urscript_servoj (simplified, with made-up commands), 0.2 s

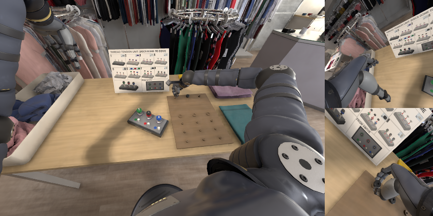R joints 94 66 -112 97 55 -49 62, 590 -396 45, 0 0 -100, 97 -24 0, 18, tips 15 31 123, 23 64 124, 6 65 125, -10 43 55, -22 42 51. L joints 89 6 -41 79 39 -115 43, 609 47 378, 0 0 -100, -100 0 0, 96, tips 15 12 123, 21 -106 124, 4 -106 125, -13 -107 122, -28 -104 102. Torso joints 655. Base. Camera 120 -38 545, 59 -32 -74, -47 -88 0
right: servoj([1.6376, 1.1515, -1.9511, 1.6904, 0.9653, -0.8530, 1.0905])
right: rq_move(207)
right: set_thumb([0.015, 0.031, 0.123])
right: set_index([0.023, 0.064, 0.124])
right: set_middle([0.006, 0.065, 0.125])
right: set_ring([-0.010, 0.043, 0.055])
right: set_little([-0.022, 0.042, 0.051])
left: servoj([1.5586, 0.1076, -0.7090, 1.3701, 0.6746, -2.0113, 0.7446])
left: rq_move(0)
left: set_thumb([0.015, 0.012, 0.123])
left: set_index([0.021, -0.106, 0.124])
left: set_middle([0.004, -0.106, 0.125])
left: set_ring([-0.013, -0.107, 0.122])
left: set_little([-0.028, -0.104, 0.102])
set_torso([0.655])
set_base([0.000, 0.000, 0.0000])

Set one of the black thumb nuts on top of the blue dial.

right: servoj([1.6408, 1.1545, -1.9494, 1.6957, 0.9668, -0.8579, 1.0892])
right: rq_move(246)
right: set_thumb([0.016, 0.042, 0.120])
right: set_index([0.023, 0.058, 0.123])
right: set_middle([0.006, 0.059, 0.123])
right: set_ring([-0.010, 0.044, 0.055])
right: set_little([-0.021, 0.041, 0.051])
set_base([0.000, 0.000, -0.0001])
